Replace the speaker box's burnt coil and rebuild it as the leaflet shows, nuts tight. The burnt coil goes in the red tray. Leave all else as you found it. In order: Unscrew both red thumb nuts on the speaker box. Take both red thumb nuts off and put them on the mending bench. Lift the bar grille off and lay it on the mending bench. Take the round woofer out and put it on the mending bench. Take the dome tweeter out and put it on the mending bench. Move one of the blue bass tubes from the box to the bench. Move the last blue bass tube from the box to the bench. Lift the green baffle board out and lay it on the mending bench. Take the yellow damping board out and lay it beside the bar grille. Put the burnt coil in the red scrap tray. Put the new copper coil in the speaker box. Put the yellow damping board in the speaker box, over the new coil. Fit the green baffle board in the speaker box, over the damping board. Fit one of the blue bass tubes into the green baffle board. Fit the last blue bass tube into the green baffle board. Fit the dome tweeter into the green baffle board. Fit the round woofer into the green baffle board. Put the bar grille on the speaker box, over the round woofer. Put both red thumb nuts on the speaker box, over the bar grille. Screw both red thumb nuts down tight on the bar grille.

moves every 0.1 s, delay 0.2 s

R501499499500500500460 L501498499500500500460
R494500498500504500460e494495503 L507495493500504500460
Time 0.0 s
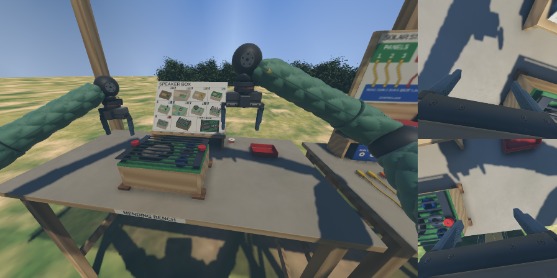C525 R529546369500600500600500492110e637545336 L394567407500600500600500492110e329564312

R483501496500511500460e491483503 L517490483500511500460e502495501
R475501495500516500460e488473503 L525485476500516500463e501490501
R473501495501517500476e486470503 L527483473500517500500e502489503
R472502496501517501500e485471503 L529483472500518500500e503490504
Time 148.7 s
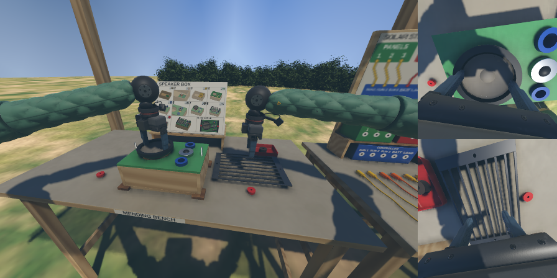C525 R544575377500600500485500401063e655528316 L448567374500600500588500452098e337536319

L501502498
hold
L501497499
hold
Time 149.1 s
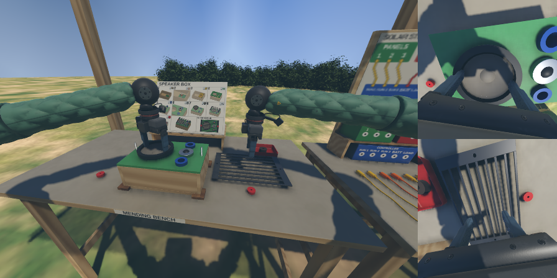C525 R544575377500600500485500401063e655528316 L448569373500600500588500452098e337537319

hold
R501511499 L501501499
R501523499501501500500 L501505499
R501531500 L501504499
R501531499500500500500
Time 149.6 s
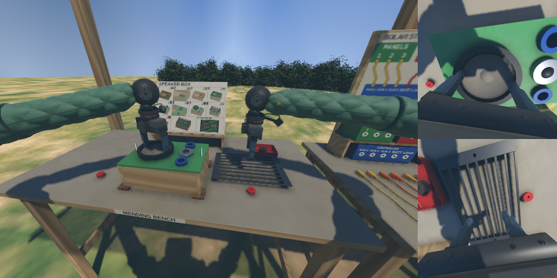C525 R544578378500600500485500401063e655531317 L448570374500600500588500452098e336538319

R501528498e497513506
R501522499
R501514499
R501511499
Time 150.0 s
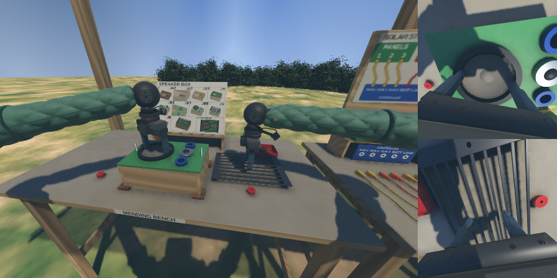C525 R544591378500600500484500401063e656535318 L448571374500600500588500452098e336538319

hold
hold
R500498499500500500473 L500498499500500500490
L500498499500500500490
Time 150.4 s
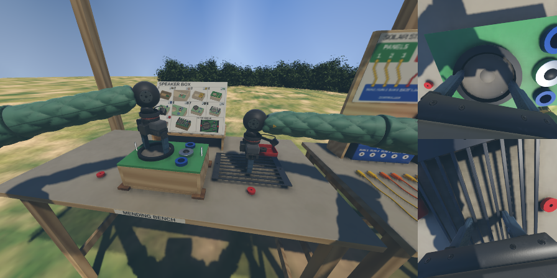C525 R544595378500600500484500401063e656537318 L448571374500600500588500452098e336538319

L501498499500500500490
L501498499500500500493
hold
hold
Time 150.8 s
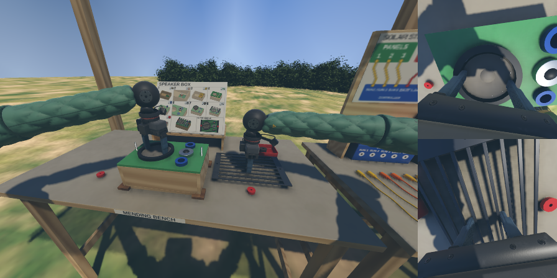C525 R544595378500600500484500401054e656537318 L448571374500600500588500452081e336538319

hold
hold
L499483498500499500500e503494502
R501496499 L496469496500496500500e502487499
R501485499 L488468492500490500500
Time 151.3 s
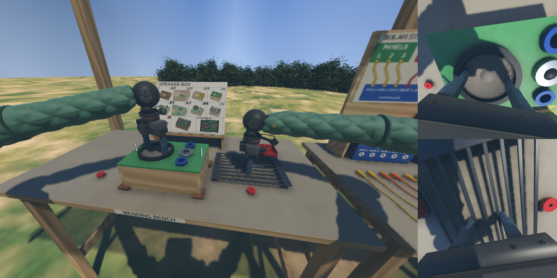C525 R544595378500600500484500401054e656537318 L447569374500600500588500452081e336537319

R501471499 L480478489500484500465
R500458499 L476487488500481500500
R499450499e494480500 L475494490500480500500
R497447499e491476501 L476500491500481500500
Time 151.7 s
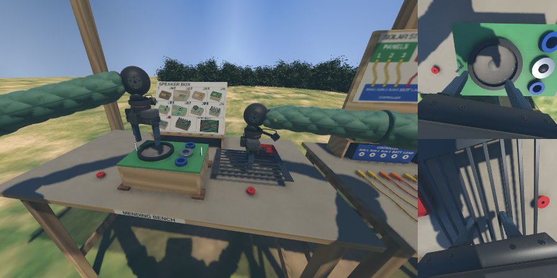C525 R545585378500600500484500401054e655533317 L440559370500600500596500471081e332534312

R493449498 L476502491500481500500
R480458497 L476504492500481501500
R466466496 L476505494500481501500
R456477496e465483524 L476506495500481500500
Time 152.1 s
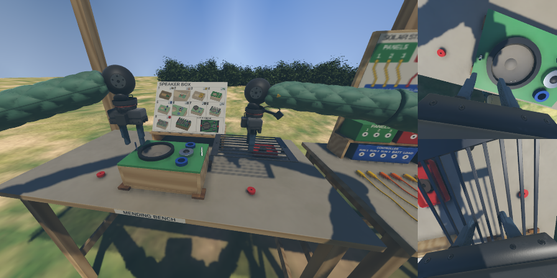C525 R540564378500600500484500401054e651523319 L429560367500600500600500500046e325537303

R452484495e462485525 L475507495500481500500
R451490495e460489526 L476507495500481500500
R451494495e460492525 L477506496500481500500
R451496494e458493524 L477506498500481500500
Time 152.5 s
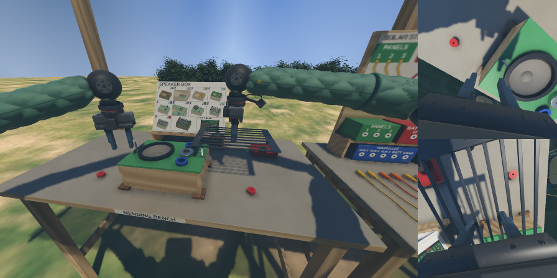C525 R520557376500600500484500401054e636515328 L418564365500600500596500528046e320541294

R450496494e456493523 L476506499500481500500
R450496495 L476506499500481500500
R451496495 L476507500500482501500
R450497495 L476509501500481501500
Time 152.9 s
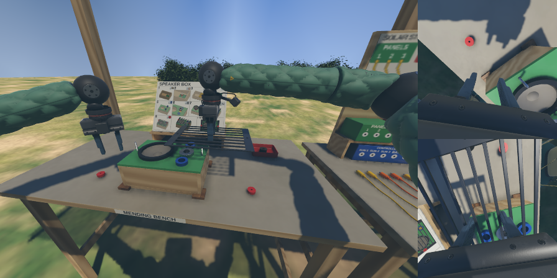C525 R498556375500600500484500401054e619511337 L408567365501600500584500554046e316545286

R451497495 L476510503501481500500
R453497494e453495514 L476511503501481500500
R456496495 L476513504500481500500
R462497496 L477519504500482500500
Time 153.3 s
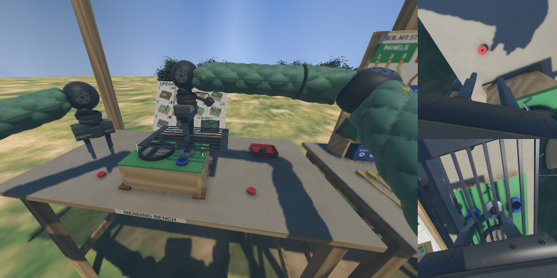C525 R477556373500600499484500401054e600508344 L397573367500600500565500576046e313548278

R470499496 L479523504500484501500
R479501497 L485524504500489501500
R488502498 L493520502501494500500
R495502498 L498512500
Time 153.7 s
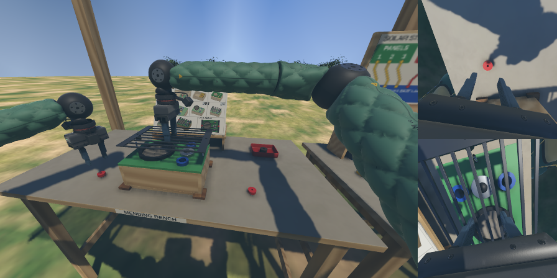C525 R463556372500600500484500401054e587507347 L388582369500600499546500589046e311552273

hold
hold
hold
R501499499
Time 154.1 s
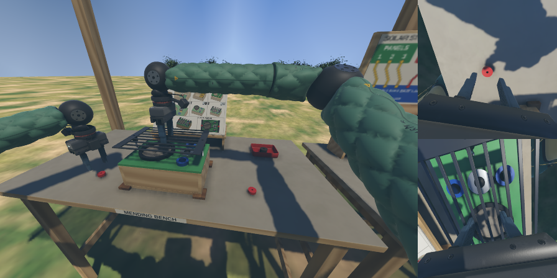C525 R461557372500600500484500401054e586508348 L387586369500600500544500590046e311553272

R500500499
R501503499
R501504499
hold
R501499499
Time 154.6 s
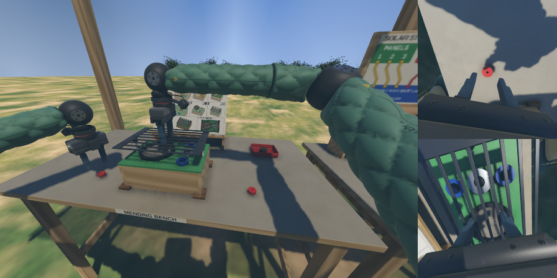C525 R461559372500600500484500401054e586508348 L387586369500600500544500590046e311553272

hold
hold
R501509499
R501519499
R501519499
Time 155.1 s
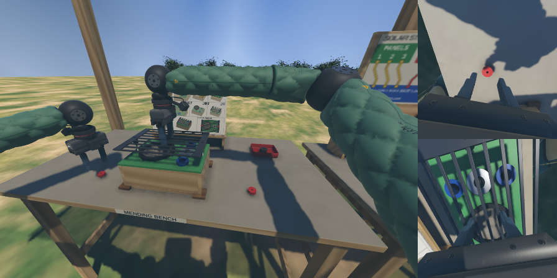C525 R461560372500600500484500401054e586509348 L387586369500600500544500590046e311553272

R501514499500500500514
R501506498500500500509
hold
hold
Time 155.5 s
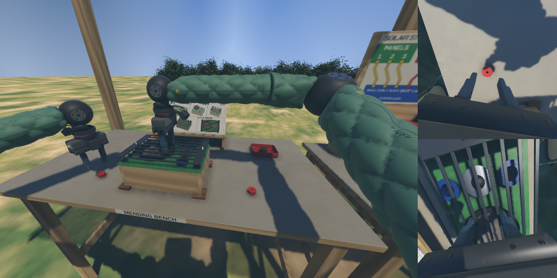C525 R461568372500600500484500401057e586513350 L387586369500600500544500590046e311553272

R502496499
R505484498500499500500
R511472496500498500500
R526471491501496500500e520490492
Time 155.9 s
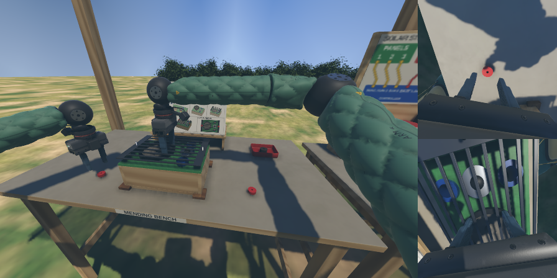C525 R462567372500600499484499401063e587512349 L387586369500600500544500590046e311553272

R541478485500494500483e535494489
R551488483500493500500 Le502497504
R552498483500492500500
R551504483499492500500
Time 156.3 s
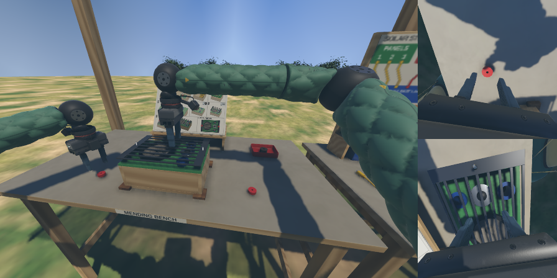C525 R475557367500600500492500400063e602508343 L387586369500600500544500590046e311553272

R551507483499492500500
R552507482500492499500e547513483 L500499499
R554507481500492499500e547514480
R552507482500492500500e545516479
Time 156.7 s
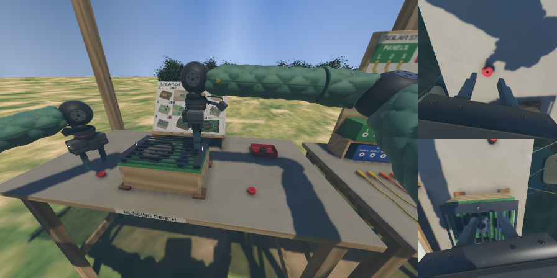C525 R496559360499600500504500400046e623513336 L387586370500600500544500590046e310552271

R551509483499492500500e544519478
R552511483499492499500e545519475
R551514483500492499500
R548520484500493500500
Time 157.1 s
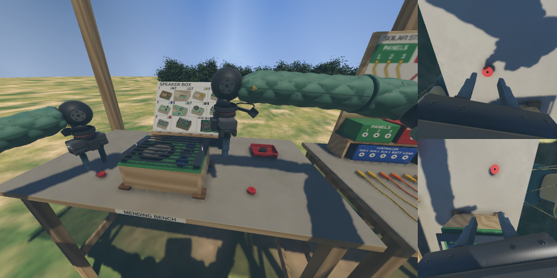C525 R518563353499600500516500401046e644520325 L387586370500600500544500590046e310553272

R541527485499494500500
R530534489499496500500e524524483
R517535494500497499500
R507531497
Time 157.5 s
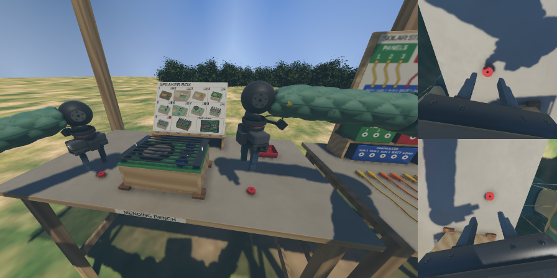C525 R537573347500600500525500403046e659530313 L386586370500600500544500590046e310553272

R502525498500500500500
R501513499
hold
hold
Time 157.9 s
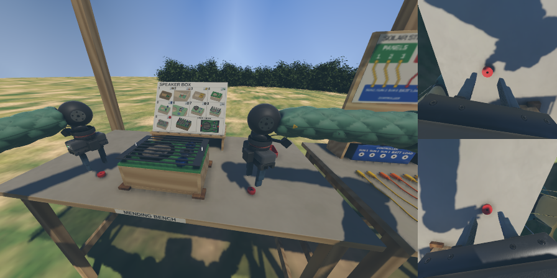C525 R539586346500600500527500404046e661536313 L386586370500600500544500590046e310553272

hold
R501510499 L501510499
R501521500 L501520499
R501525500 L501524499
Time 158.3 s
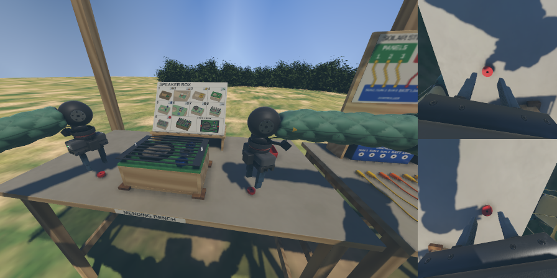C525 R539586346500600500527500404046e661537313 L386586370500600500544500590046e310553272

R500520499e498509504 L501519499
R500514499 L501514499500499500500
R501508499500500500464 L500508499500499500464
R501505499 L501504499
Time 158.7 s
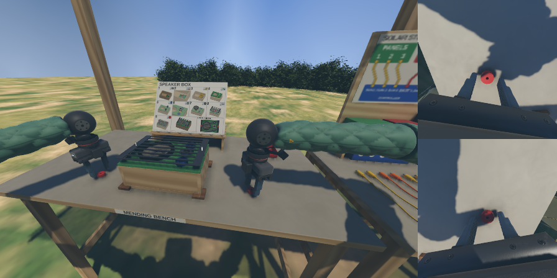C525 R539596346500600500527500404046e661541314 L386596370500600500544500590046e309555270

R501502499 L501501499
R501500499 L501500499
hold
hold
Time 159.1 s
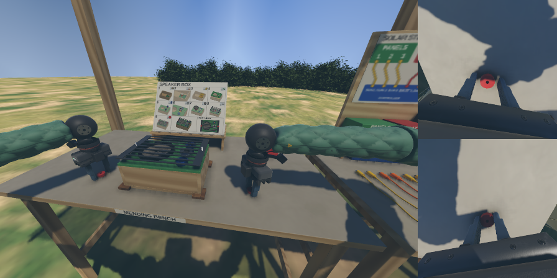C525 R540598346500600500527500404027e661542314 L386599370500600500543500590044e309555270

hold
hold
hold
R498487501500495500500 L504484500
R494474502500490500500 L507469500500498500500
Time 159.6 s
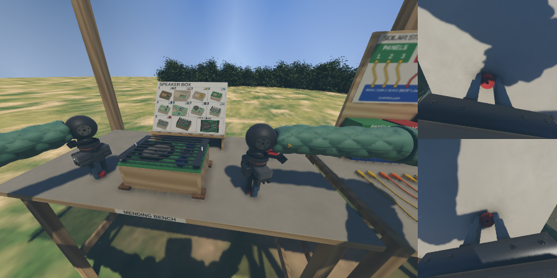C525 R540598346500600500527500404027e661542314 L386599370500600500543500590027e309555270

R490471503501487500500 L515459501500494500500
R487474504501484500500 L523455503500491500500e509483526
R487478506500481500500 L531455506500489501500
R488482506500481500500e485492513 L535459507500487501500
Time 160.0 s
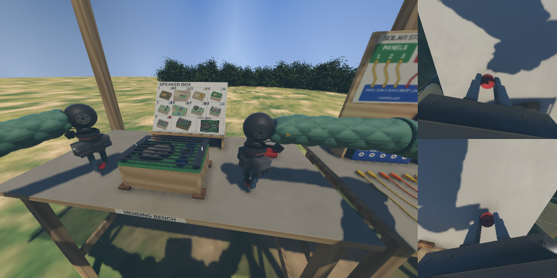C525 R535588348500600501545500411027e658537318 L393583371500600500536500593027e311551277

R487483505500481500500 L540462507500485500500
R486484505500482500500 L541464506500485500500
R486486505500482500500 L541468506500485499500
R487486505500482501500 L541470507500485499500
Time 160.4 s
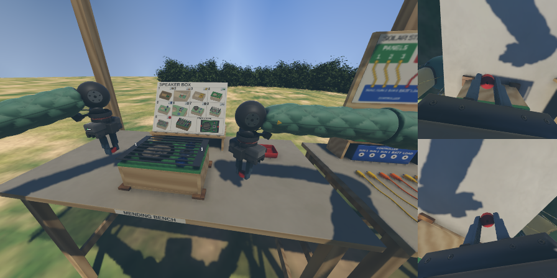C525 R529581350500600500568500426027e652534322 L408568374499600500516500599027e318542291

R487487505500482501500 L536478506500486500500
R487487505500481500500e484497512 L532487504500488500500e518484526
R486487505500481500500 L521498503501492500500
R486487505501481500500 L511506501501496500500
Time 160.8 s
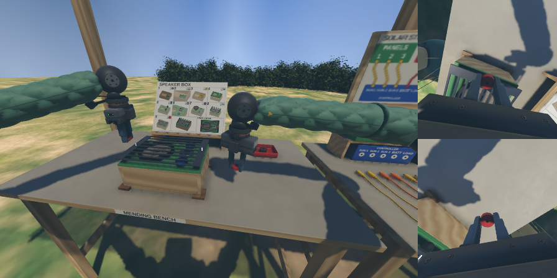C525 R523576353500600500585500448027e646532327 L424559377500600500495500600027e326534303

R486489505501482500500 L504507499
R487489506500482500500
R487488505500482500500
R488488505500482500500
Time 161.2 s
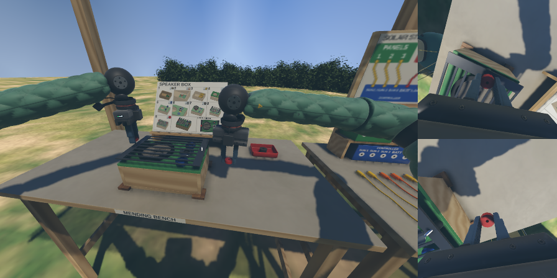C525 R517571356500600500597500474027e639532332 L426561377500600500491500600027e327534305

R488488505500482500500e486500510
R487489505500482500500e484498510 L501498499
R487489505501482500500
R486489505501481500500
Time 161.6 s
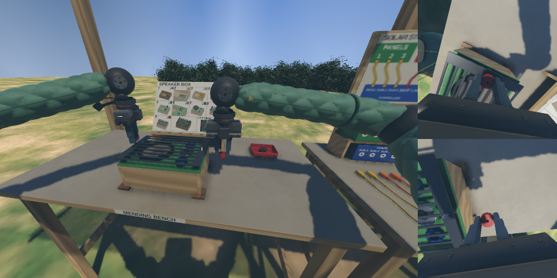C525 R511566359500600500600500501027e633530335 L426561377500600500491500600027e327534305

R487489505500482500500
R487489505500482500500
R487490505500482501500
R487491505500481501500
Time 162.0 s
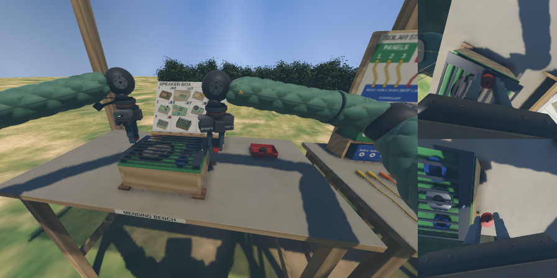C525 R505562361500600500596500529027e627530339 L427561377500600500492500600027e327534305

R487491505500481500500e483500509
R487491505500482500500e484489505
R487493505501482500500e486485503
R488496505501483500500e486494505
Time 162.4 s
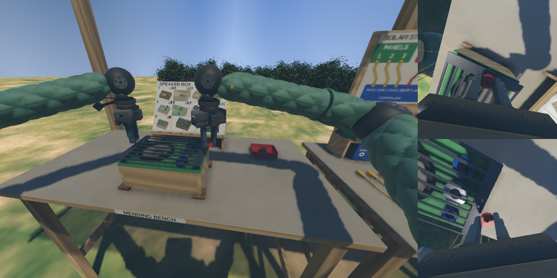C525 R499559364500600500584500554027e620528342 L427561377500600500492500600027e327534305

R491503504500486500500e488504507
R495508502500491500500
R498505501
R500501499500499501500
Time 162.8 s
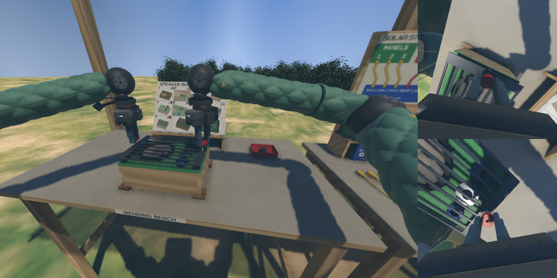C525 R495560366500600500571500571027e617527344 L427561377500600500492500600027e328534305

hold
hold
R501499499 L501499499
R500501499 L501501499
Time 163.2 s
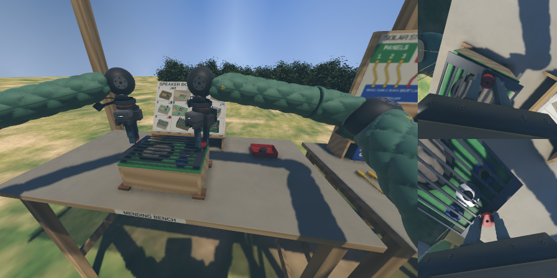C525 R494561366500600500570500571027e617527344 L427561377500600500492500600027e327534305

R500503499 L501503499
R501504499 L501504499
hold
R501501499
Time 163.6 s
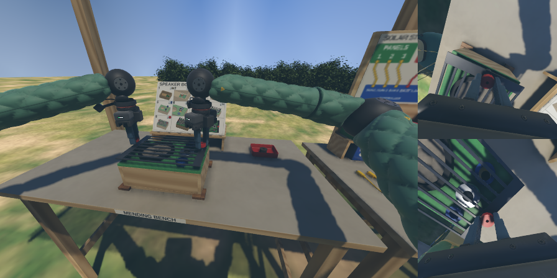C525 R494562366500600500570500571027e617528344 L427563377500600500492500600027e327535305

R501499499
hold
L501499498
R501502499 L501502499
R501504499500502500500 L501504499500502500500
